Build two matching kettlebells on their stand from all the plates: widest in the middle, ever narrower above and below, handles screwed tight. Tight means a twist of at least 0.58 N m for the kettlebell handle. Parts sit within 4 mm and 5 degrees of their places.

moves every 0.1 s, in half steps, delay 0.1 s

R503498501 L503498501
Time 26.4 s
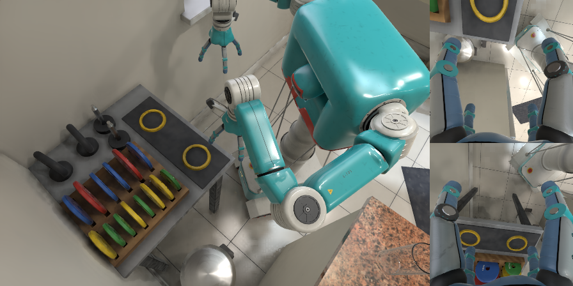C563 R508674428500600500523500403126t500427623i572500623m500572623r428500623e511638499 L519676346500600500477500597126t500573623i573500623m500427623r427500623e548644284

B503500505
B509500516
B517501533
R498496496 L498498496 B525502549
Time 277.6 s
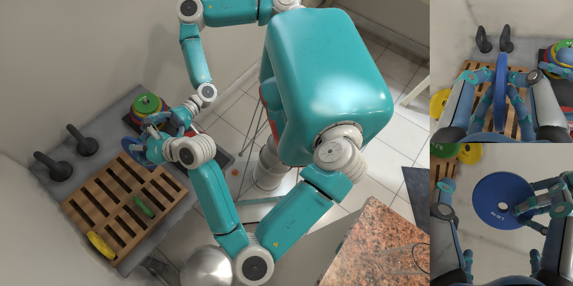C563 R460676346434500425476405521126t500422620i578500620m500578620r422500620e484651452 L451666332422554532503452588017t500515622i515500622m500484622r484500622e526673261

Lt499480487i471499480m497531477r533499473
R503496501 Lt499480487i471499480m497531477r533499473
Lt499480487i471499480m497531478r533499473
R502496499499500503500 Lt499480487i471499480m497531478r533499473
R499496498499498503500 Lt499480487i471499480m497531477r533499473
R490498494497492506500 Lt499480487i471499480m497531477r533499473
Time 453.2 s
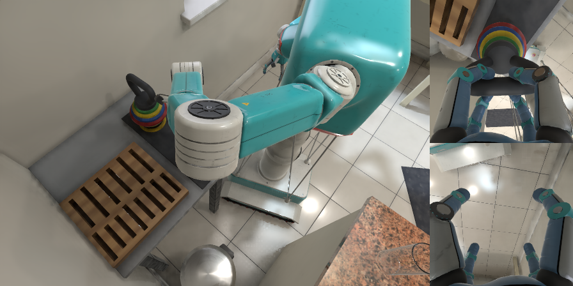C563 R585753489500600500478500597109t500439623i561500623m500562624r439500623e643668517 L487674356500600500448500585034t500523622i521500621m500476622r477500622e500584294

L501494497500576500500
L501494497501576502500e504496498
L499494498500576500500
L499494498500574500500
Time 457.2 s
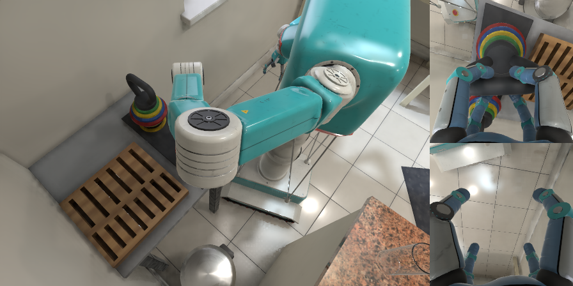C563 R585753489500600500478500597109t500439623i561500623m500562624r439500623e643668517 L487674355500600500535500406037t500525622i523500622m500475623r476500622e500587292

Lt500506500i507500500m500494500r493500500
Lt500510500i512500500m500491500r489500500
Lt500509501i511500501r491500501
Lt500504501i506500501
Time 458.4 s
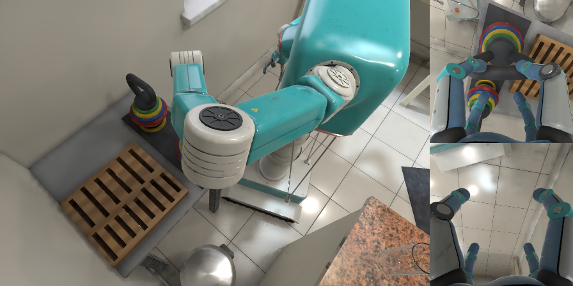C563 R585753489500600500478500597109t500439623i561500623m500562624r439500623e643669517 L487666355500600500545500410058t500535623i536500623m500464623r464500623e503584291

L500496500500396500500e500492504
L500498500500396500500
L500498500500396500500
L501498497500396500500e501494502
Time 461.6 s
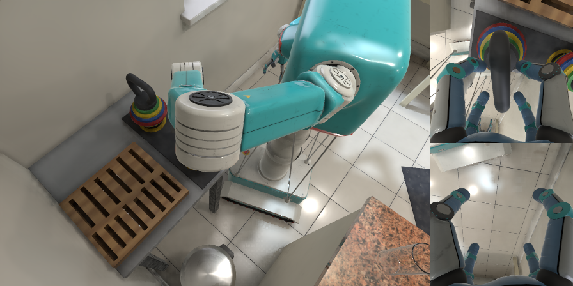C563 R585753489500600500478500597109t500439623i561500623m500562624r439500623e643668517 L487674356500600500406500465057t500535623i536500623m500465624r464500623e500581296

hold
hold
L500498500
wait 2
Lt500497500i498500500m500503500r502500500
Lt500489500i489500500m500511500r511500500
Lt500495499i493500499m500508498r507500499
Lt500498500i499500500m500502500r501500500
Lt500496500i495500500m500504500r505500500
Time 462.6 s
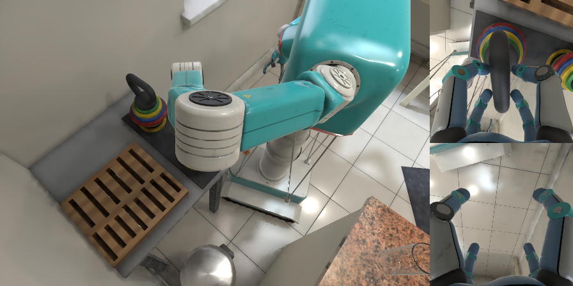C563 R585753489500600500478500597109t500439623i561500623m500562624r439500623e643668517 L487674356500600500406500465043t500528623i529500623m500472623r471500623e500581296

Li496500500r504500500
Lr504500500
Lt500494498i491500497m500509497r508500497
Lt500490495i484500493m500516493r515500494
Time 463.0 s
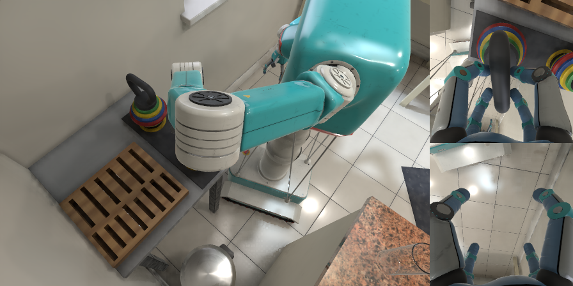C563 R585753489500600500478500597109t500439623i561500623m500562624r439500623e643668517 L487674356500600500406500465036t500524623i527500623m500475623r474500623e500581296

Lt500497498i493500497m500506497r506500498
Li495500498m500504498
Lt500498499i494500498m500505498r505500498
Lt500495498i491500497m500508497r508500497
Lt500494498i489500496m500510496r510500496
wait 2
Lr509500497
Lt500496498i491500497m500509497r508500497
Lm500508497
hold
Lt500496499
L500494500500510500500
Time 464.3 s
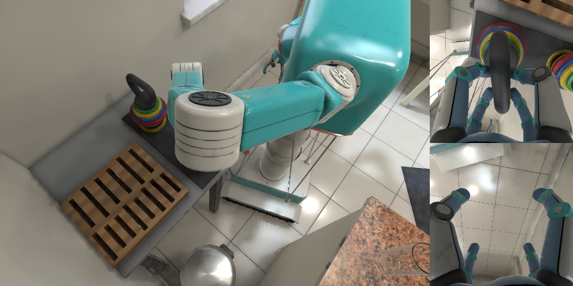C563 R585753489500600500478500597109t500439623i561500623m500562624r439500623e643668517 L487675356500600500406500465032t500522622i525500622m500477622r476500622e500581296

L500494500500534500500
L500494500500556500500t500495498i489500496m500510496r510500496
L501494502501566502500i488500496
L501494502501566502500t500494498m500511496r511500496e500498500
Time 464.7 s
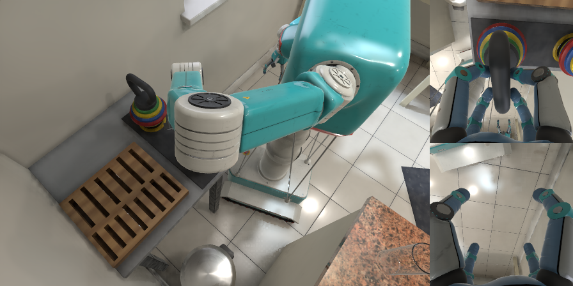C563 R585753489500600500478500597109t500439623i561500623m500562624r439500623e643668517 L487675356500600500400500493031t500522622i525500622m500477622r476500622e500582295

L500494500500564500500t500495498m500510496r510500496
L500494500500566500500i490500496m500509497
L502494499500566500500t500496498m500508497r509500497
L502494499500566500500i491500496r508500497
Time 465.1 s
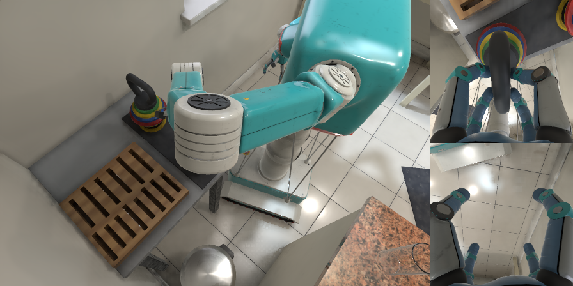C563 R585753489500600500478500597109t500439623i561500623m500562624r439500623e643668517 L487675356500600500409500541031t500522622i524500622m500478622r476500622e500582295

L502494499500566500500i492500497m500507497e501498502
L502494499500554500500
L502494499500530500500i490500496m500508496r509500496
Li491500497m500507497r509500497
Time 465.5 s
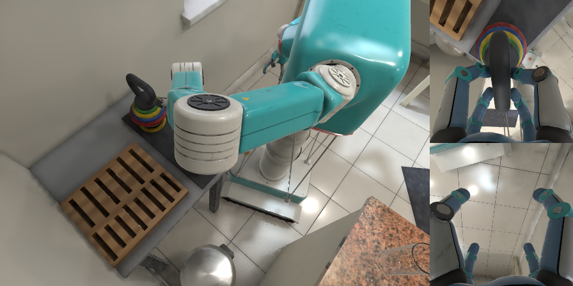C563 R585753489500600500478500597109t500439623i561500623m500562624r439500623e643668517 L487675356500600500434500575031t500522622i524500622m500478622r476500622e500582295

Lt500495498i490500496m500509497r510500496
Lt500494498i489500496r511500496
L502494499500512500500
L502494499500538500500m500509496
L502494499500560500500t500495498i490501496m500508496r509501496
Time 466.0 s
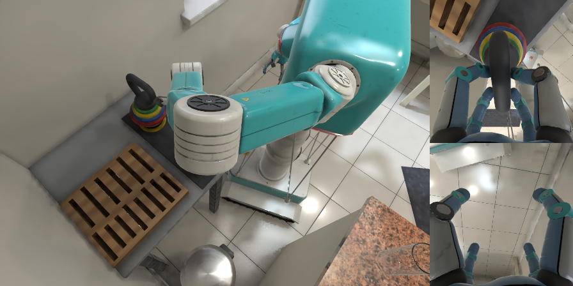C563 R585753489500600500478500597109t500439623i561500623m500562624r439500623e643668517 L487675356500600500437500578031t500522622i524500622m500478622r476500622e500583295

L502494499500568500500t500496498i491501497m500507497r509501497
L502494499500570500500i492501497r508501497e503498501
L501494497501570502500i492501497m500506498r508501497
L501494497501570502500i491501496m500507497r509501496
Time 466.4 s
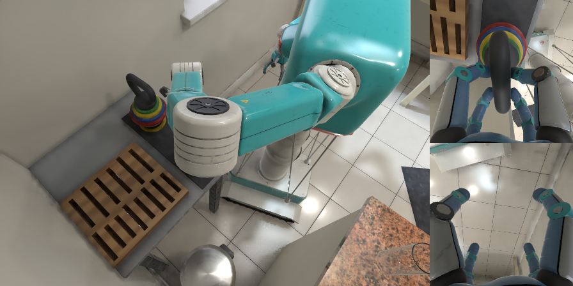C563 R585753489500600500478500597109t500439623i561500623m500562624r439500623e643668517 L487675355500600500480500598031t500522622i524500622m500478622r476500622e499583295

L501494497500570500500t500495498i490501496m500508497r510501496
L499494498498560501500t500494498i489501496m500509497r511501496
L499494498498534501500i489501496r511501496
L501494497500510500500i489501496r511501496
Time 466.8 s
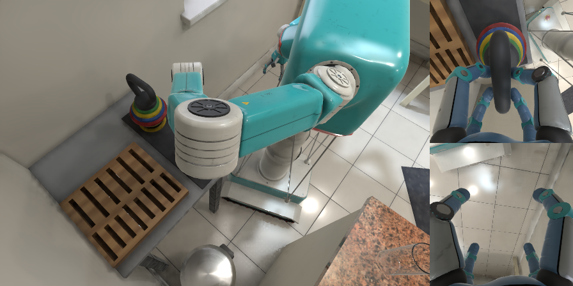C563 R585753489500600500478500597109t500439623i561500623m500562624r439500623e643669517 L487675355500600500529500596031t500523622i524500622m500478622r476500622e500584294

Li490501496m499508497r510501496
Lt500495498i491501496m499507497r509501496
L499494498500512500500t500496499i492501497m499506498r508501497e501492502
L499494498500542500500i493501497m499505498r508501497
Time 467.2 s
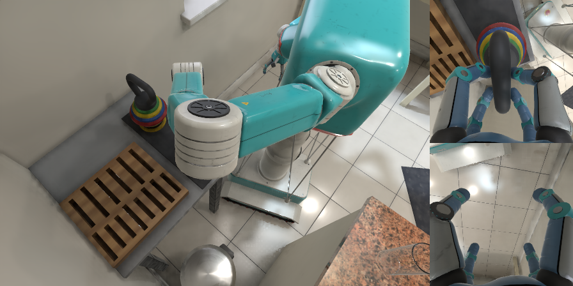C563 R585753489500600500478500597109t500439623i561500623m500562624r439500623e643669517 L487675355500600500533500594031t500522622i524500622m500478622r476500622e500584294

L499494498500566500500i493501497m499505498r508501497
L499494498500576500500t500497498i493501497m499504498r507501497
L499494498500576500500i494501498r506501498e502498499
L499494498501578502500t500497499i494502498m499504499r506502498
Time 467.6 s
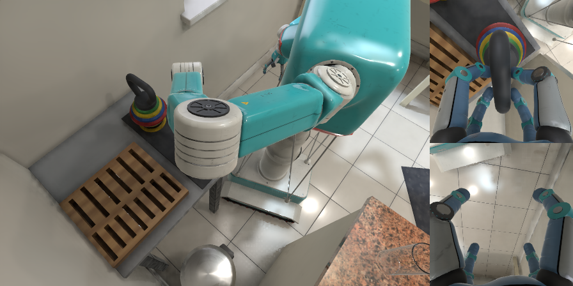C563 R585753489500600500478500597109t500439623i561500623m500562624r439500623e643668517 L487675355500600500569500573031t500523622i524500622m500478622r476500622e499584294

L499494498501566502500t500496499i492502497m499506498r509502497
L499494498500536500500t500493497i488502495m499510496r512502495
Li489502495m499509496r511502495
L499494498498502501500t500495498i490502496m499507497r510502496
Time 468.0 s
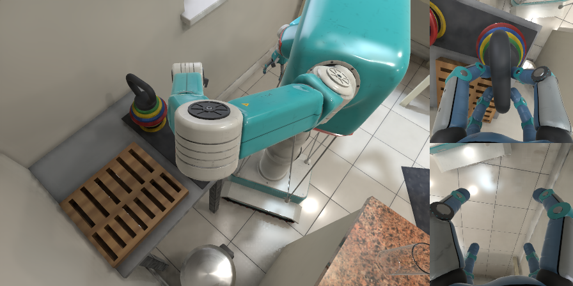C563 R585753489500600500478500597109t500439623i561500623m500562624r439500623e643668517 L487675355500600500593500536031t500523622i524500622m500478622r476500622e500585294

Li491502496m499507497r509502496
Li491502496m499507497r509502496
L499494498500508500500i491502496m499507497r509502496
L499494498500532500500i491502497m499507497r509502496
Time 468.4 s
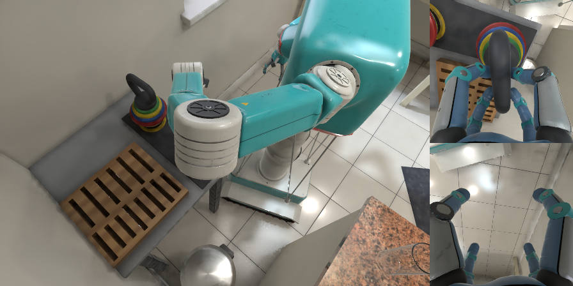C563 R585753489500600500478500597109t500439623i561500623m500562624r439500623e643668517 L487675355500600500594500535031t500522622i524500622m500478622r476500622e499585294

L499494498500554500500i490502497m499507497r510502496
L499494498501560502500t500495498i490502497m499508497r510502496e502496499
L499494498501562502500i490502496m499508497r510502496
L499494498500562500500i490502496m499507497r510502496
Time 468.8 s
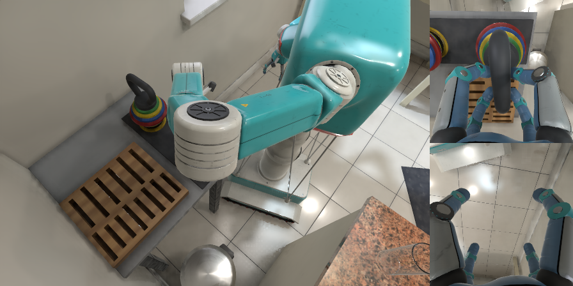C563 R585753489500600500478500597109t500439623i561500623m500562624r439500623e643668517 L487675355500600500600500502031t500522622i524500622m500478622r476500622e499585294

L499494498500552500500i490502496m499507497r510502496
L499494498500528500500i491502496m499507497r509502496
Li490502496m499507497r509502496
Li490502496m499507497r509502496
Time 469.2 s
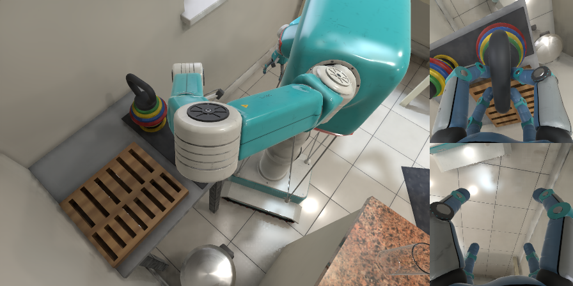C563 R585753489500600500478500597109t500439623i561500623m500562624r439500623e643668517 L487675355500600500595500468031t500522622i524500622m500478622r476500622e499585293

Li490502496m499507497r510502496
L500494500498510501500i490502496m499507497r510502496
L500494500498532501500i490502496m499507497r510502496
L500494500500550500500i490502496m499507497r510502496
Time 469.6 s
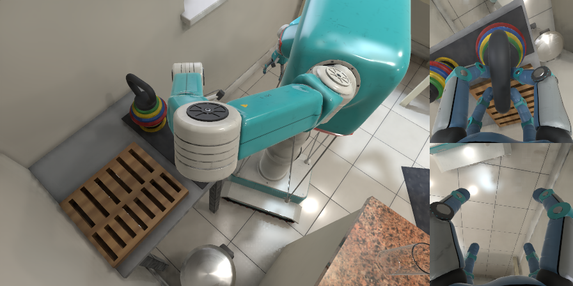C563 R585753489500600500478500597109t500439623i561500623m500562624r439500623e643668517 L487675355500600500592500461030t500522622i524500622m500478622r476500622e499585294

L497494499500556500500i490502496m499507497r510502496e504496500
L497494499500550500500i490502496m499507497r510502496
L500492500500528500500i490502496m499507497r510502496
Li489502496m499507498r510502496
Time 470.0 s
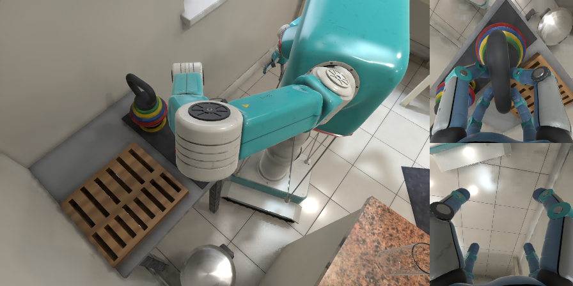C563 R585753489500600500478500597109t500439623i561500623m500562624r439500623e643669517 L487675355500600500573500432030t500521622i525500622m500478622r476500622e500585294

Li489502496m499506498r510502496
Li489502496m499506498r510502496
L500494500501506502500i489502496m499506497r510502496
L500494500501514502500i490502496r509502496
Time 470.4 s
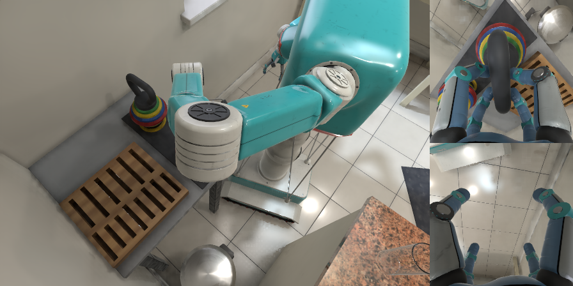C563 R585753489500600500478500597109t500439623i561500623m500562624r439500623e643669517 L487675355500600500572500430030t500521622i525500622m500478622r476500622e500585294

L500492500500522500500i490502496m499506498r509502496
L500492500500526500500i490502496m499506498r509502496
L500494500500522500500i489502496m499506498r510502496
L500492500500514500500i488502496m499506498r510502496
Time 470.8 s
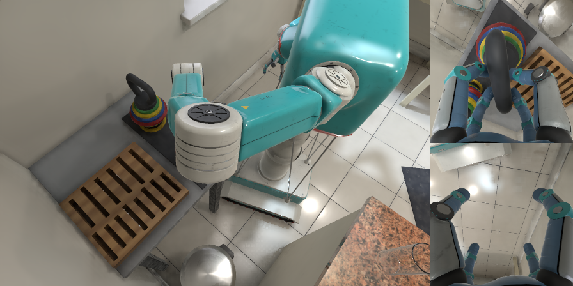C563 R585753489500600500478500597109t500439623i561500623m500562624r439500623e643669517 L487675355500600500562500421029t500521621i526500622m500479622r476500622e500586293

Lt500497499i488502496m499506498r510502496
Li488502496m499506498r510502496
Li488502496r510502496
L500494500501506502500t500497499i489502496m499505498r509502496
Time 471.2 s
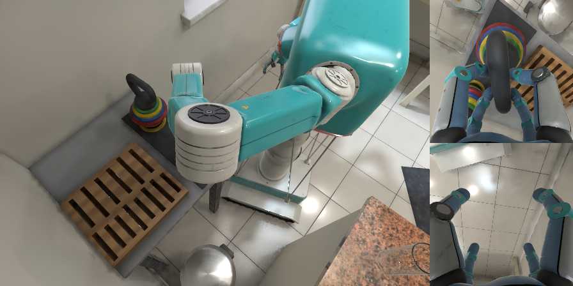C563 R585753489500600500478500597109t500439623i561500623m500562624r439500623e643669517 L487675355500600500559500419029t500521622i525500622m500478622r476500622e500586293

L500494500501514502500i490502496r509502496
L500492500500518500500t500498499i490502496r508502497
Li491502496m500504499r508502497
Li491502496r508502497
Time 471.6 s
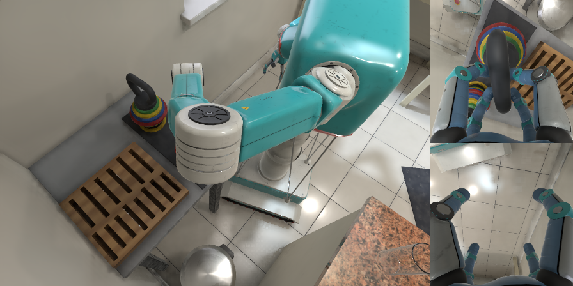C563 R585753489500600500478500597109t500439623i561500623m500562624r439500623e643669517 L487675355500600500552500415030t500521622i525500623m500478622r476500622e500586293

Li490502496r508502497
Li490502496r508502496
L500494500500508500500i490502496r508502496
L500494500500524500500i490502496r508502496
L500492500500530500500i490502496m500504498r508502497e499494503
Li489502496m500505498r509502497
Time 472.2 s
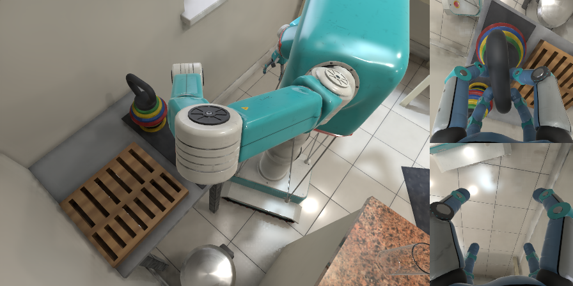C563 R585753489500600500478500597109t500439623i561500623m500562624r439500623e643669517 L487675355500600500546500411030t500521622i525500622m500478622r476500622e500586293

Li489502496r509502497
Li489502495r509502496
Li489502495r509502496
L500492500501508502500i489502495r509502496
L500492500501518502500i489502495r509502496
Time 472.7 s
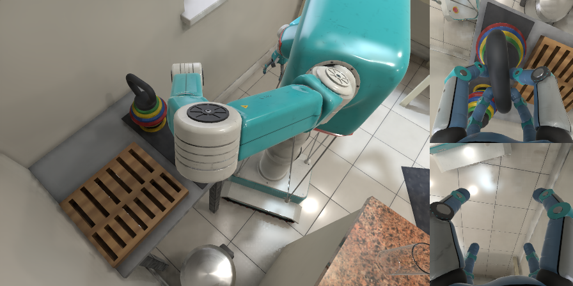C563 R585753489500600500478500597109t500439623i561500623m500562624r439500623e643668517 L486675355500600500540500408030t500521622i525500622m500478622r476500622e499585293

L500492500500522500500i488502495r510502496
Li488502495m500506498r510502496
Li488502495r510502496
L500492500500504500500i488502495r510502496
